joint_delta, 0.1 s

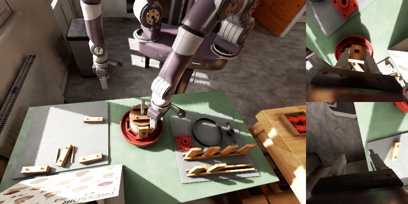R joints 54 8 75 92 2 4 15, 202 -384 132, 0 0 -100, 95 32 0, 70. L joints -34 45 18 91 -1 26 -81, 405 -47 181, 0 1 -100, 90 -44 -1, 45. Torso joints 880. Base. Camera 744 -41 760, -60 -6 -80, -22 97 9

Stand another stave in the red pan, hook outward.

R500500500499501501498500 L500507501495500498500490 B500500500
